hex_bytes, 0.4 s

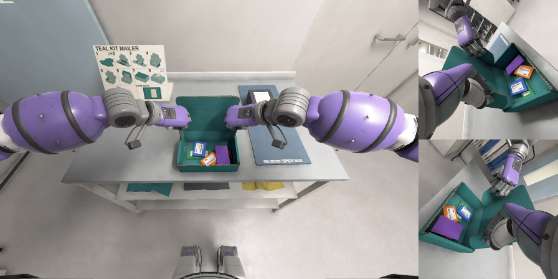R 91 415 351, 6 90 43, -98 -4 21, 0, tips 14 35 123, 21 46 123, 6 49 125, -12 50 119. L -103 415 350, -5 90 44, -98 5 -21, 0, tips 14 -38 124, 21 -49 125, 3 -52 124, -12 -53 119. Base. Head 0 54. Camera 1417, 0 81 58, 100 0 0

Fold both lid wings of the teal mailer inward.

9207A58387596A1762FFF80080080080080080080080080080080080092285C84989C6A3891FFF80080080080280D7F38008008008068007F3800800800800800
